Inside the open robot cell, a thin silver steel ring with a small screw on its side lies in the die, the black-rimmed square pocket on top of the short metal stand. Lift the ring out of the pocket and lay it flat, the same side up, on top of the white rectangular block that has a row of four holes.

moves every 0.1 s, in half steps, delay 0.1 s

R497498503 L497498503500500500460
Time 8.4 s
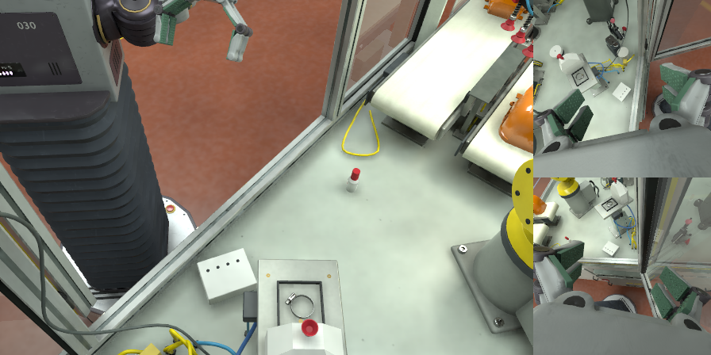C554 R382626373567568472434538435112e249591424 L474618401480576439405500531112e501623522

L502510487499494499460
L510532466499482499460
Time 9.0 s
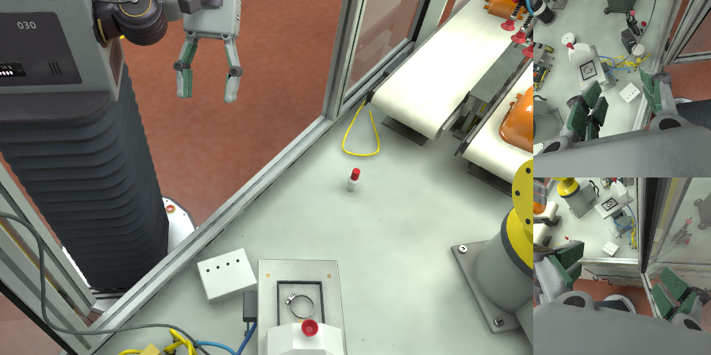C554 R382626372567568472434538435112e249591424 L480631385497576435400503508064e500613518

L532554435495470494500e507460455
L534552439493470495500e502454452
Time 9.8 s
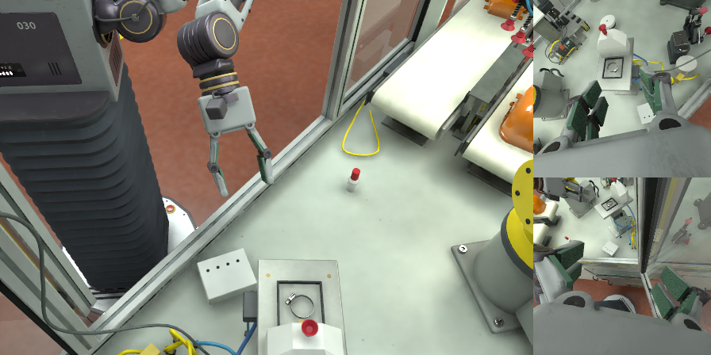C554 R382626373567568471434538435112e249591425 L496654358529570435406507465064e501596493

L533544450489476497500
L533542453490476498500
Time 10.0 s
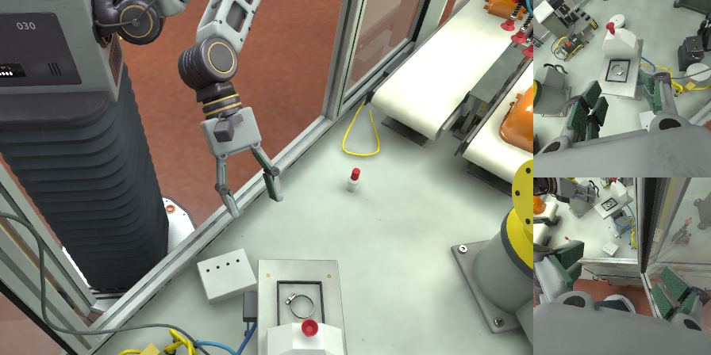C554 R382626372567568471434538435112e248591425 L500659352536567435410507457064e503595485

L530540456490478498500
L527538459490478498500e513512425
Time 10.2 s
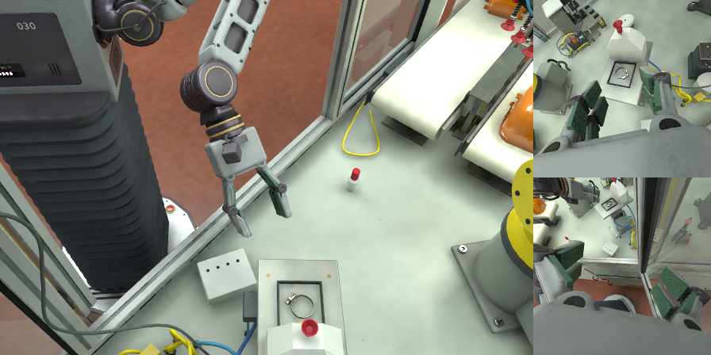C554 R382626372567568471434538435112e248591425 L503664347542565437414506449064e505597477

L524538459490480498500e510514425
L523538460490480498500e510518428
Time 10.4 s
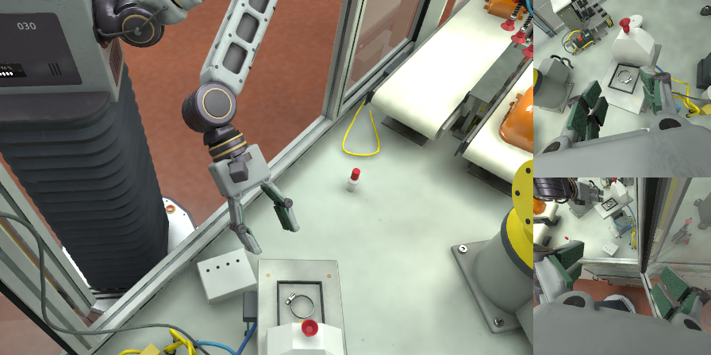C554 R382626373567568471434538435112e248591425 L506669342547563438418504442064e506598469

L523538463489480500500e513528431
L521536464489482500500e511532435
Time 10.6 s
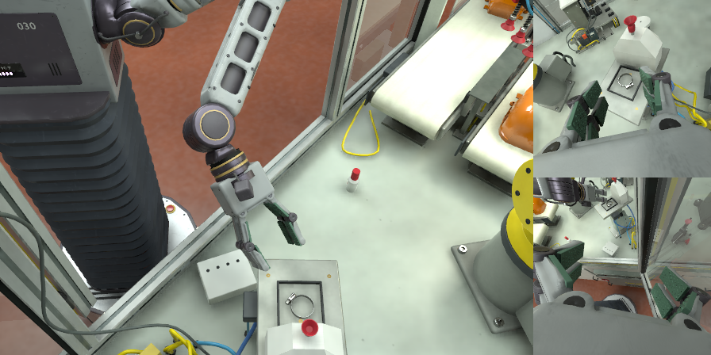C554 R382626372567568471434538435112e248591425 L509674338552561440423502436064e507600462

L517530471492484500500
L508514488
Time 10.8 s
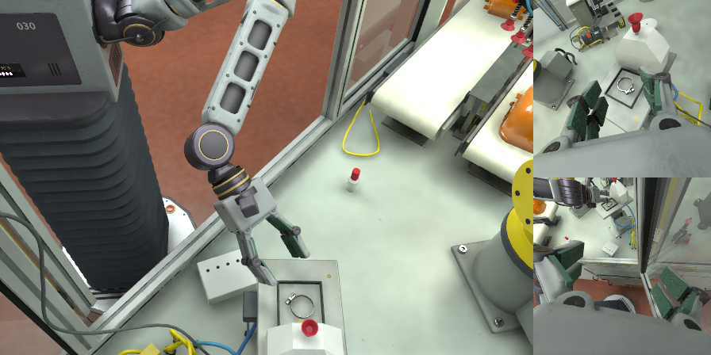C554 R382626372567568471434538435112e248591425 L511678334556559442427501431064e508603456

hold
hold
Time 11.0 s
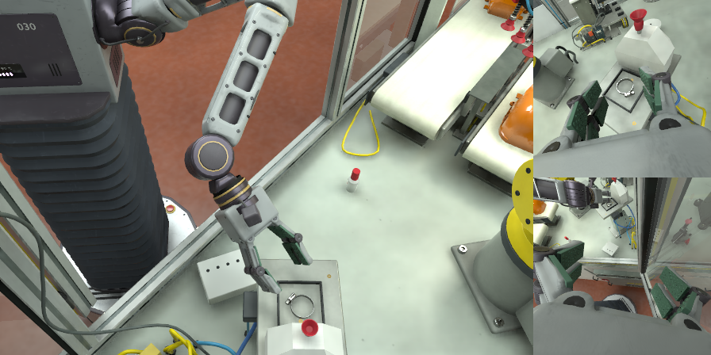C554 R382626372567568472434538435112e248591425 L512678333556559442428500431064e508603455

hold
hold
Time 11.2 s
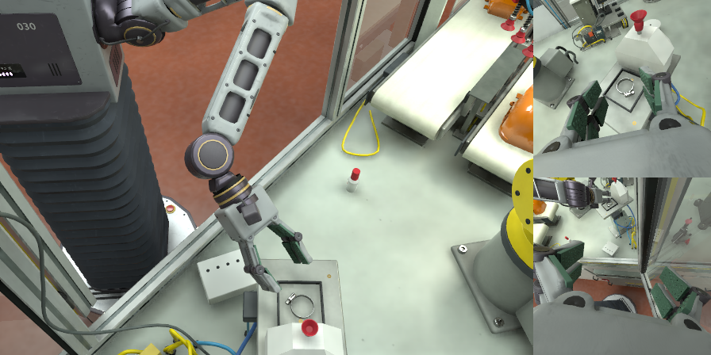C554 R382626373567568472434538435112e248591425 L511678334556559442428500431064e508603455

hold
L499496501
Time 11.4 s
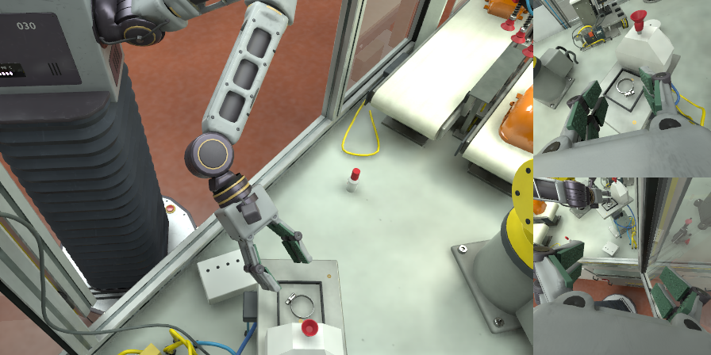C554 R382626373567568472434538435112e248591425 L511678334556559442428500431064e508603455

L497494503
hold
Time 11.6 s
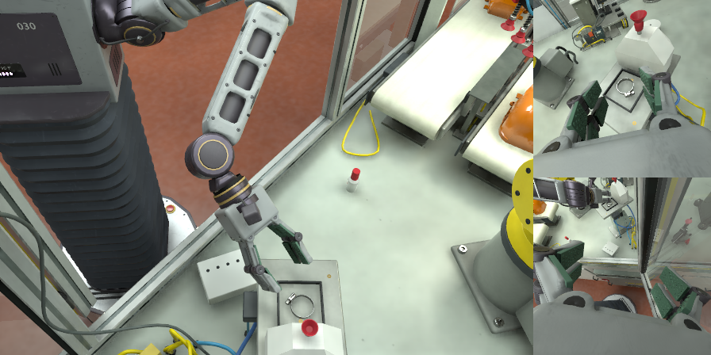C554 R382626372567568472434538435112e248591425 L512678333556559442428500431064e508603455

hold
hold
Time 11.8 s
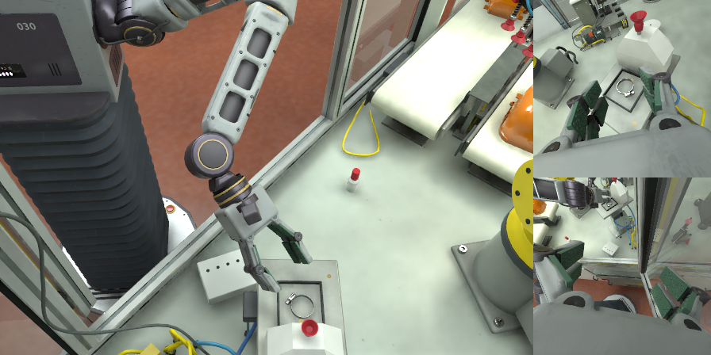C554 R382626372567568472434538435112e248591425 L511678334556559442428500431064e508603455

L513514488499498499486
L529532470499496499500
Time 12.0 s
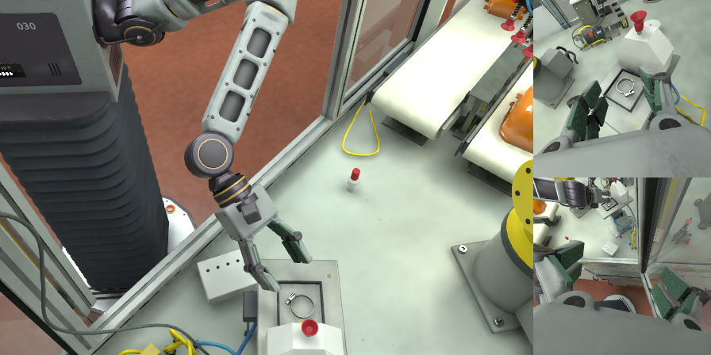C554 R382626373567568471434538435112e248591425 L513679332557558442428500430063e508604454

L535542465499496499500
L534540469499496499500
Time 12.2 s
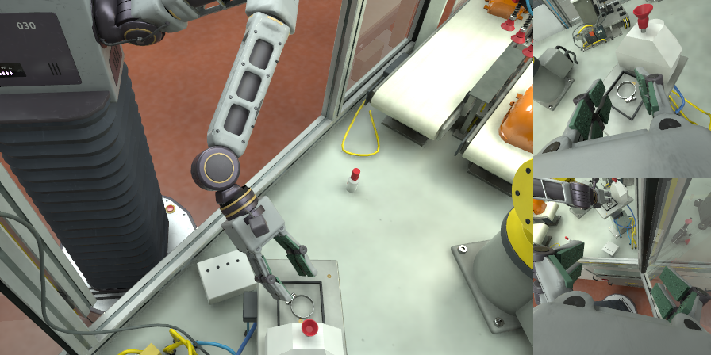C554 R382626373567568471434538435112e248591425 L517684328558558443430500429050e507605449

L524530478
L512520489
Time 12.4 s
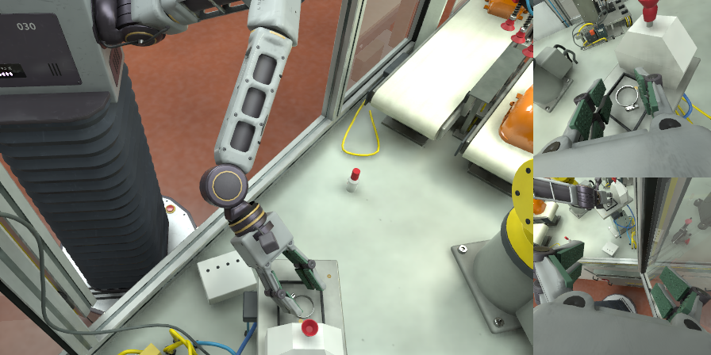C554 R382626372567568472434538435112e248591425 L520689325559558444431501428050e507607445

L503506497
hold
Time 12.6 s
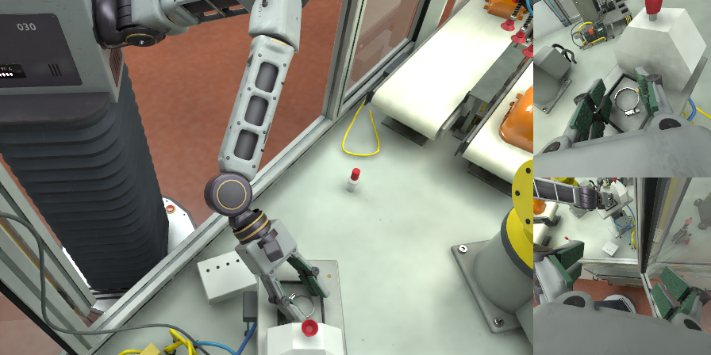C554 R382626372567568472434538435112e248591425 L521690324559558443430500428050e507608444

hold
hold
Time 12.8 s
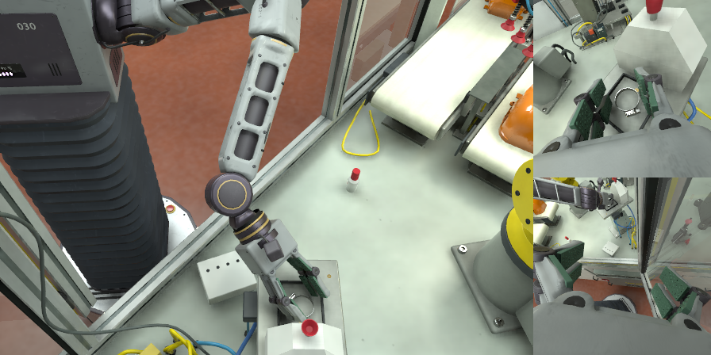C554 R382626373567568471434538435112e248591425 L521690324559558443430500428050e507608444

L499498501500500500460
L499498501500500500460
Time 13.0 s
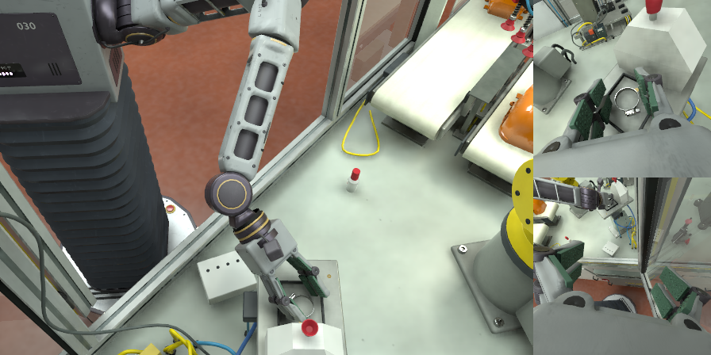C554 R382626373567568472434538435112e248591425 L521690324559558443430500428046e507608444

L497496503500500500460
L497496503500500500490
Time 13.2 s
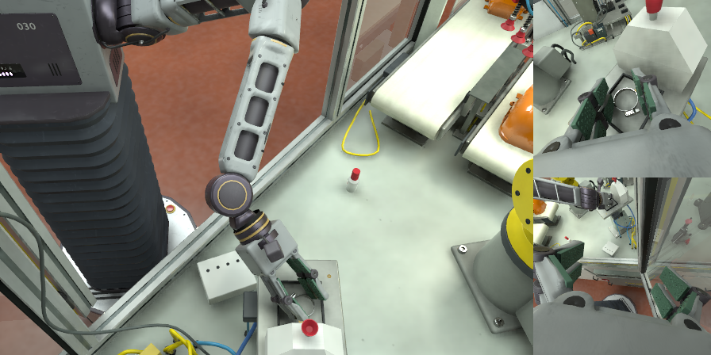C554 R382626372567568472434538435112e248591425 L521690324559558443430500428040e507608444

L496492504499500501490
L493472507499500501490
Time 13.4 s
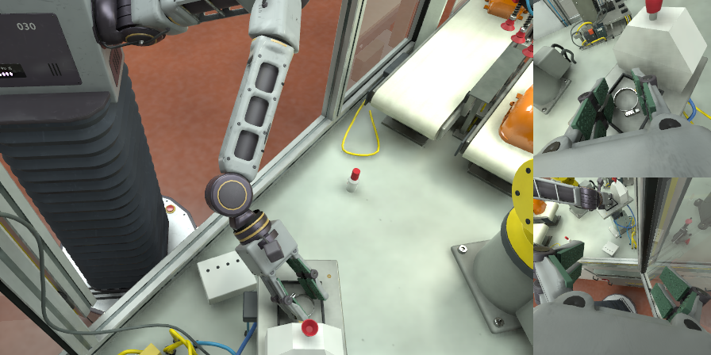C554 R382626373567568472434538435112e248591425 L521690324558558443430500428040e507608444

L488452514500500500500
L473448527e493476522
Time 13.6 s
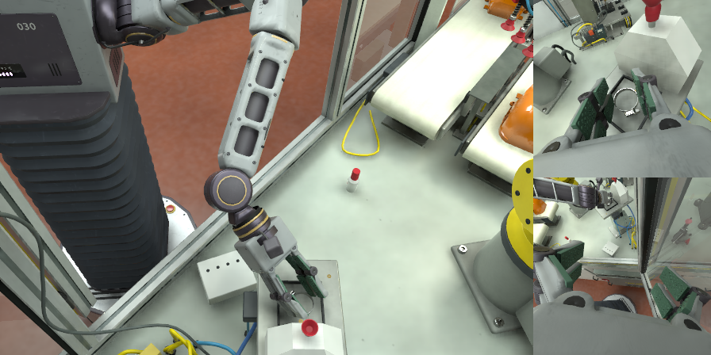C554 R382626372567568472434538435112e248591425 L520685325558558443430499429040e507607447

L463454537
L473472527
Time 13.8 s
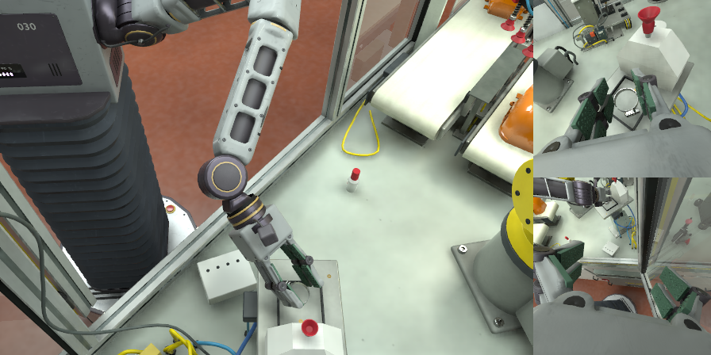C554 R382626373567568472434538435112e248591425 L516680329558558443430499429040e507604451

L490488512
hold
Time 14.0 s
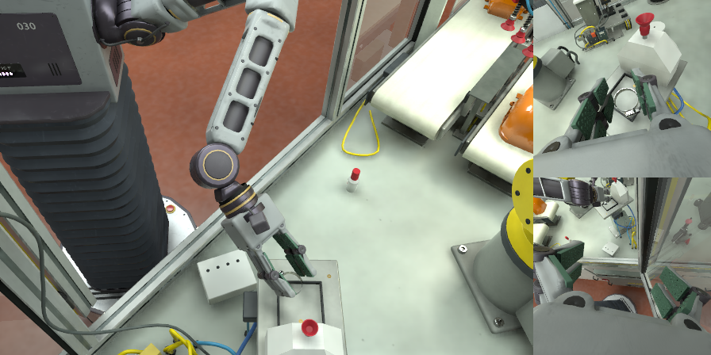C554 R381626373567568472434538435112e248591425 L515679331558558443430499428040e507604452

hold
L499498501
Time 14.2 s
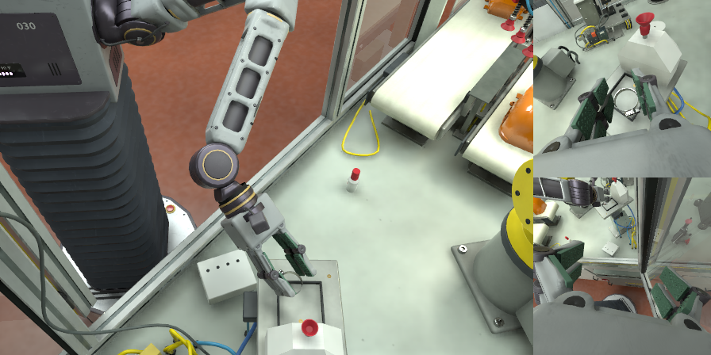C554 R382626372567568472434538435112e248591425 L515679330558558443430500428040e507604452

hold
hold
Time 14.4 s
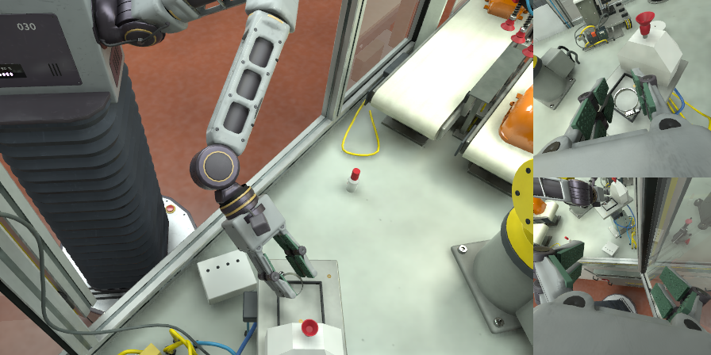C554 R382626372567568472434538435112e248591425 L515680330558558443430500428040e507604452

L495494507
hold
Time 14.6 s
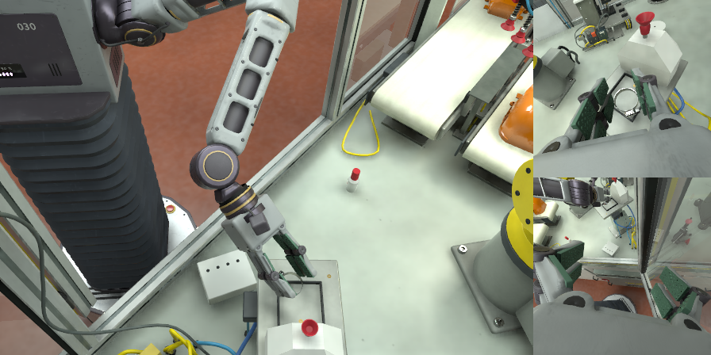C554 R382626373567568472434538435112e248591425 L515679330558558443430500428040e507604452

hold
L499496501
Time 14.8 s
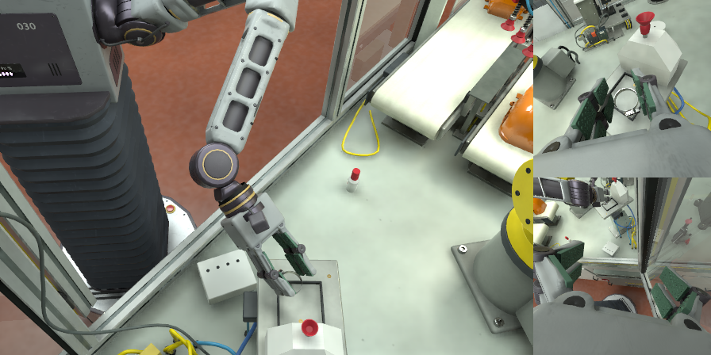C554 R382626373567568472434538435112e248591425 L515679331558558443430500428040e507604452

hold
L481492512
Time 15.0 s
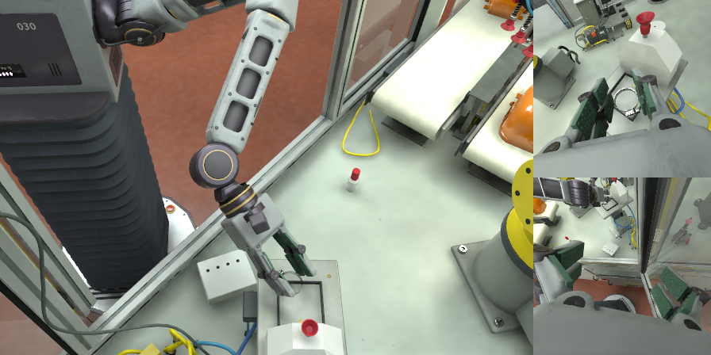C554 R382626372567568472434538435112e248591425 L515679330558558443430500428040e507604452

L453484532
L429482550
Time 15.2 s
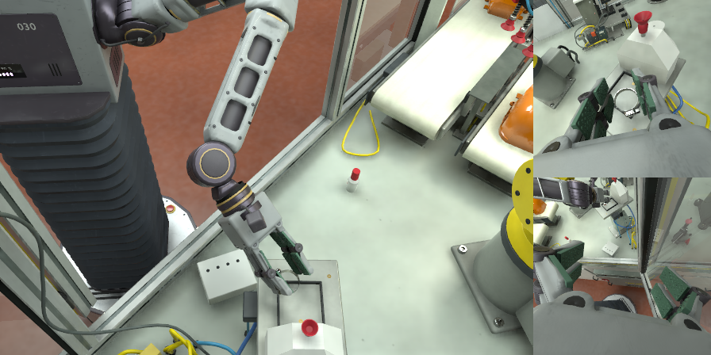C554 R382626372567568472434538435112e248591425 L511678333558558443430499428040e507603454

L416486559
L414502563501498499500e487480498
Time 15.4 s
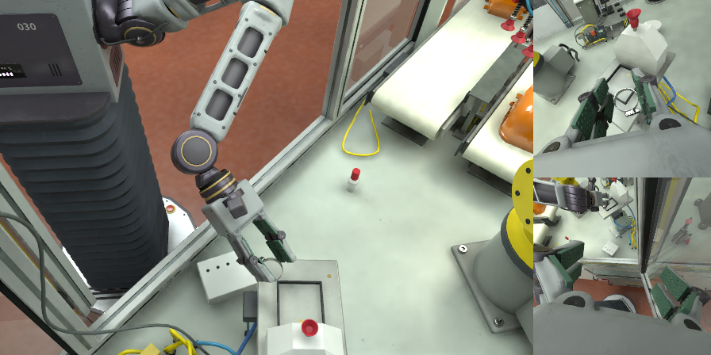C554 R382626373567568472434538435112e248591425 L502677339558558443430499428040e507602456

L421526562e486484485
L433550560500498500500e494498476
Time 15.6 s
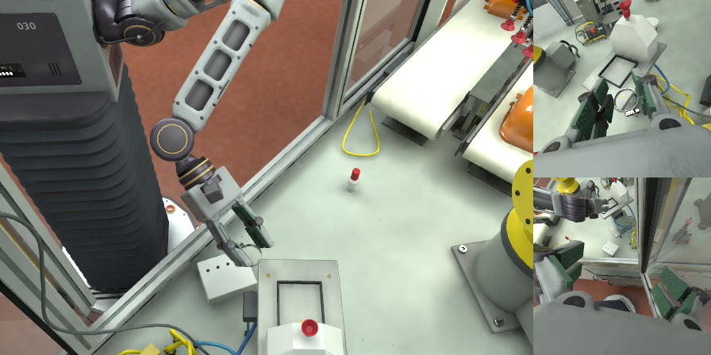C554 R381626373567568472434538435112e248591425 L493680346559557443431500428040e506600455

L447568557500498500500e499510466
L463582551500498500500e499516457
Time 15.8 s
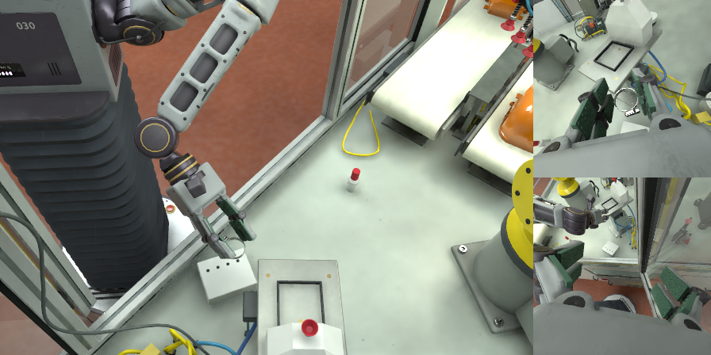C554 R381626372567568472434538435112e248591425 L487687352559557443431500427040e506601452

L477592543e499526449
L484596536501498501500e501534442
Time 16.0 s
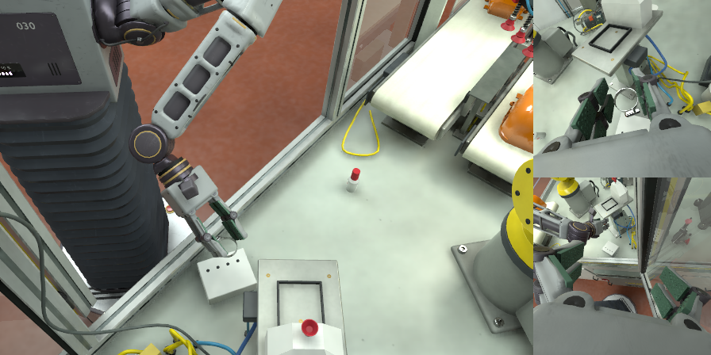C554 R382626372567568472434538435112e248591425 L484698357560557444432500427040e506604447

L489592529e490526433
L492592524e483528429
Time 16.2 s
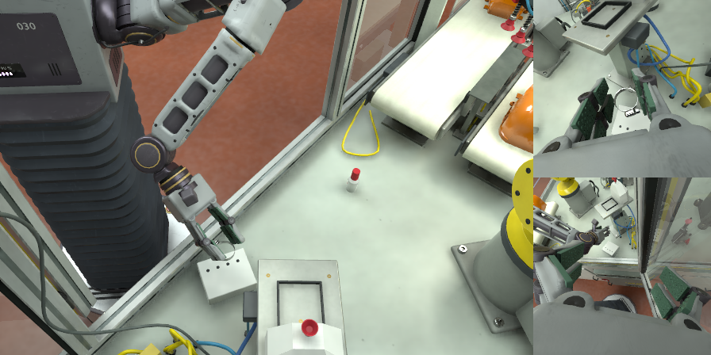C554 R382626373567568472434538435112e248591425 L483708360560558445432500426040e505607440

L494594520e486542432
L497590517e490552439
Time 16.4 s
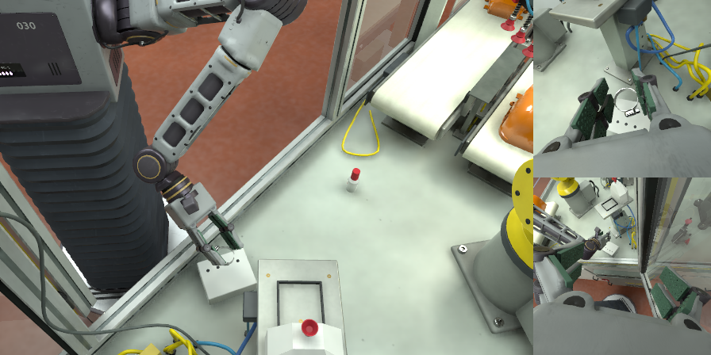C554 R382626373567568472434538435112e248591425 L483719362560558445432500426040e503611432

L499580514
L501568513
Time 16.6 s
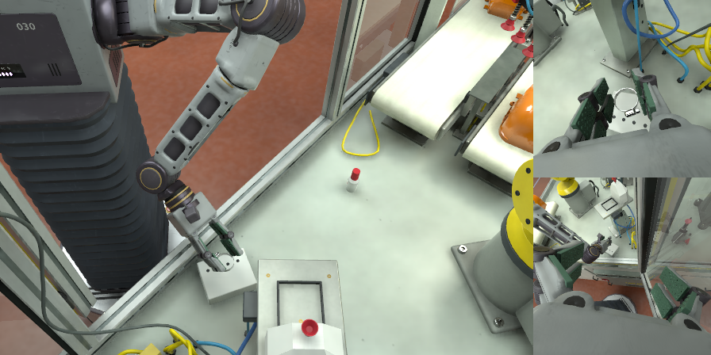C554 R382626372567568472434538435112e248591425 L483729363560558445432500426040e503617427

L500558511
L500544508500500500500
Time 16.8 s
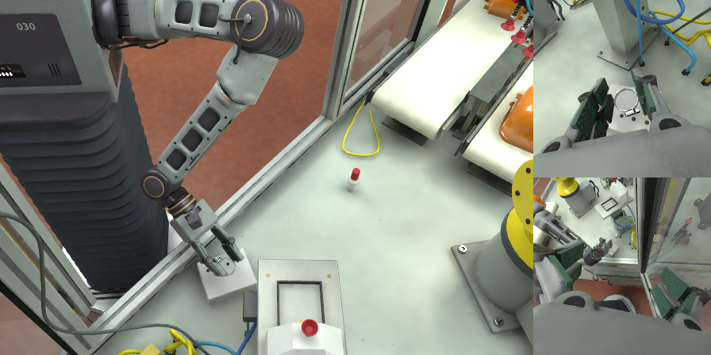C554 R382626372567568472434538435112e248591425 L483736364560558445432500426040e502622423

L500530506e492520477
L499516501e489510483
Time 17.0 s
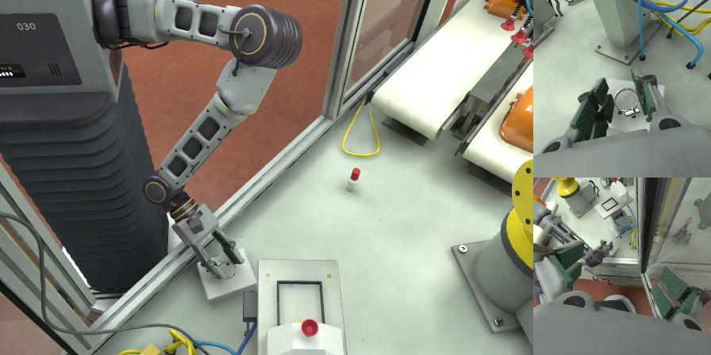C554 R382626373567568472434538435112e248591425 L483740365560558445433500426040e502625420

hold
L499500501
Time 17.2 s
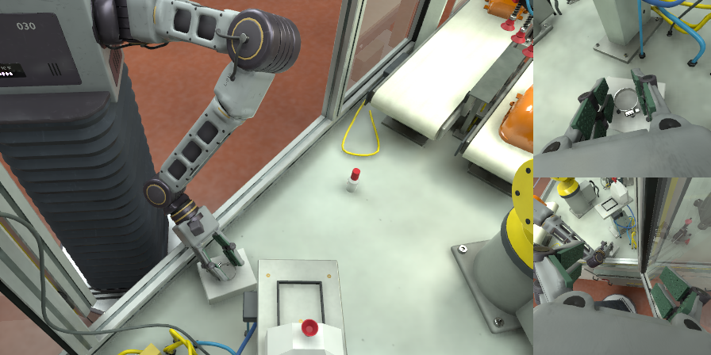C554 R382626373567568472434538435112e248591425 L483741364560558445432500426040e501625420

hold
hold
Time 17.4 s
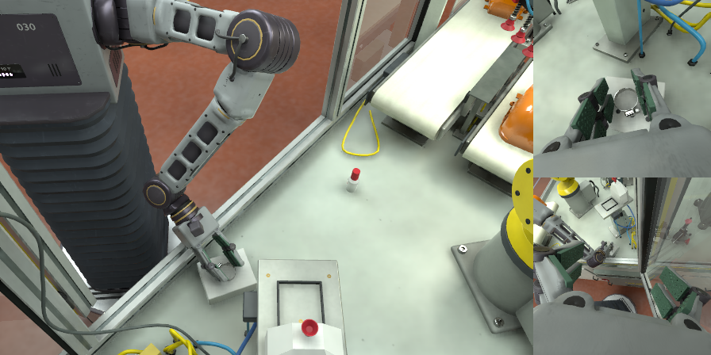C554 R382626373567568472434538435112e248591425 L483741364560558445432500426040e501625420

hold
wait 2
L500496500
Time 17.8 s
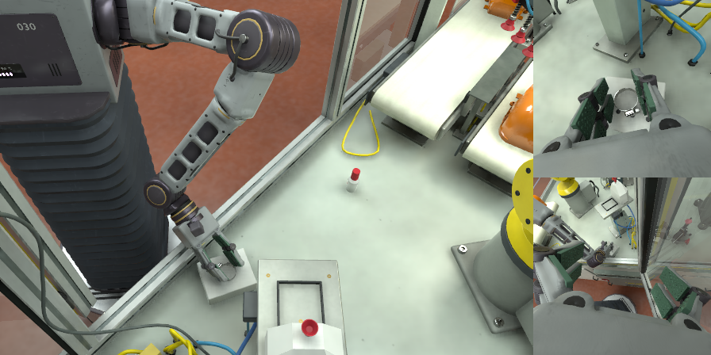C554 R382626373567568472434538435112e248591425 L483741364560558445432500426040e501625420

hold
hold
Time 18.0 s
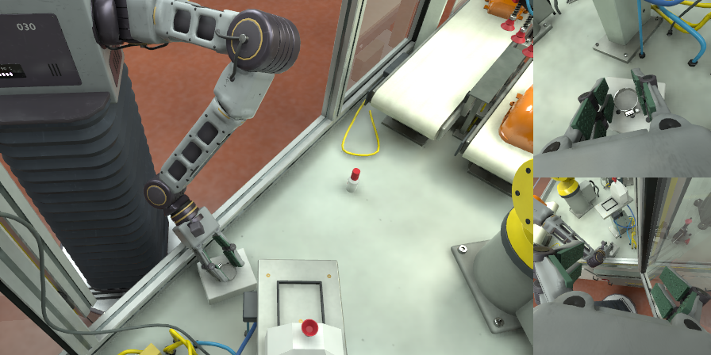C554 R382626372567568472434538435112e248591425 L483741364560558445432500426040e501625420

L498496504500500500535
hold
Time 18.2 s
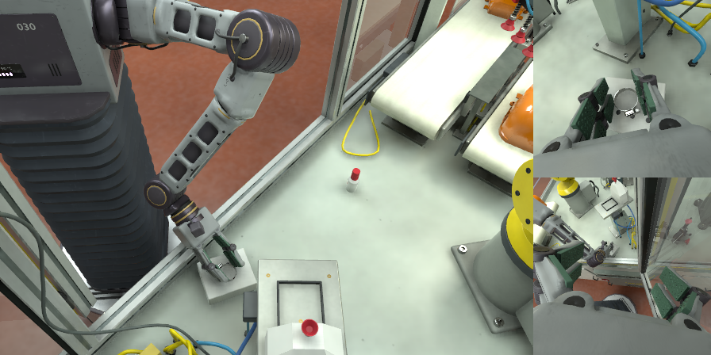C554 R382626372567568472434538435112e248591425 L483741364560558445432500426041e501625420

hold
L499498501
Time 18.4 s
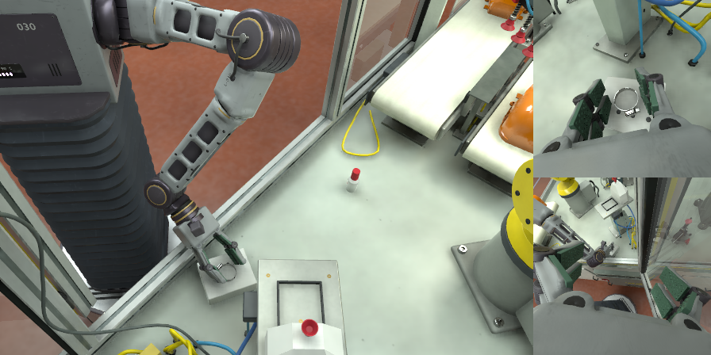C554 R382626373567568472434538435112e248591425 L483741364560558445432500426070e501625420

hold
hold
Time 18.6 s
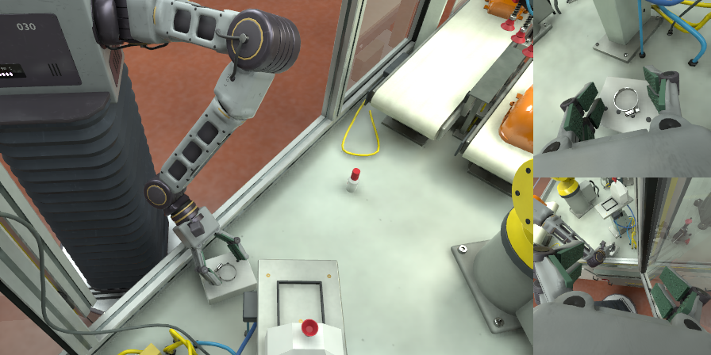C554 R382626373567568472434538435112e248591425 L483741364560558445432500426075e501625420

L499496501
L496484504
L493470507
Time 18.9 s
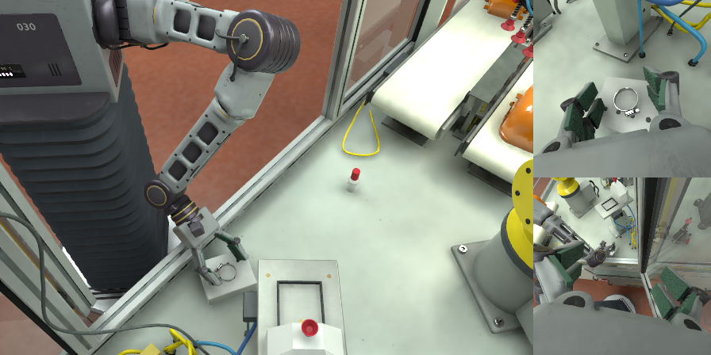C554 R382626372567568472434538435112e248591425 L483741364560558445432500426075e501624420

L488452514
L482440519
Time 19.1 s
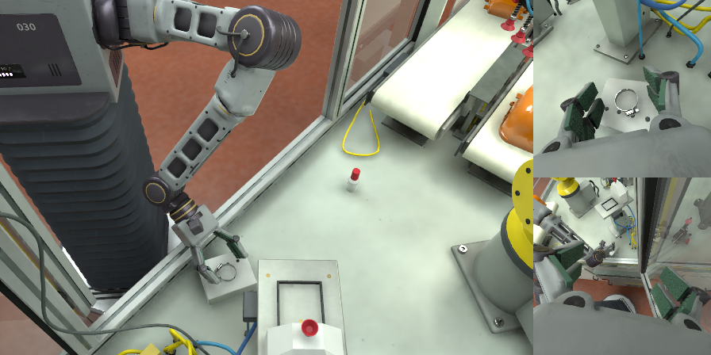C554 R382626372567568472434538435112e248591425 L482737365560558445432500426075e502622423

L481436520e503464527
L481440520e499466523
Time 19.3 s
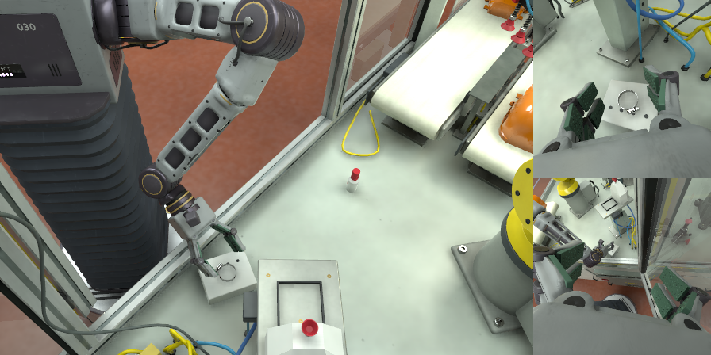C554 R382626373567568472434538435112e248591425 L480730367560558445432500427075e503617427

L485460514
L493484507
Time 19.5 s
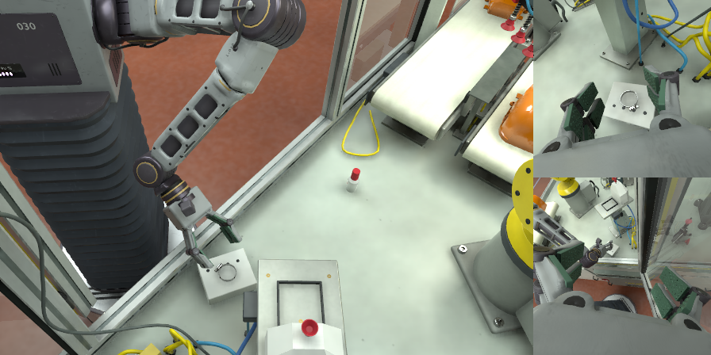C554 R382626373567568472434538435112e248591425 L478724369560558445432500427075e503615429

hold
hold
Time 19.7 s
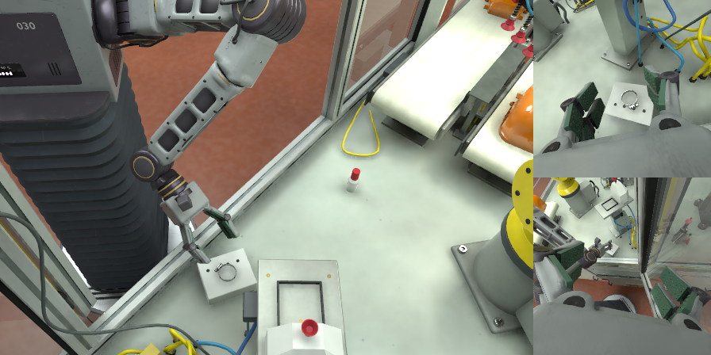C554 R381626373567568472434538435112e248591425 L478724369560558445432500426075e503615429

hold
L500496503
